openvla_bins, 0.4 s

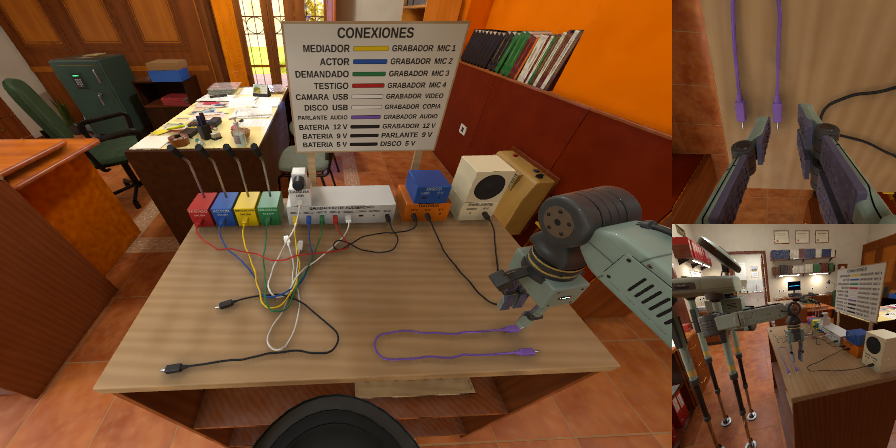R 355 169 470, 16 73 67, -9 -66 74, 26. Base. Head 0 41. Camera 504, 0 -75 -66

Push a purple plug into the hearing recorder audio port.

126 132 124 129 133 132 56 128 128 128 128 128
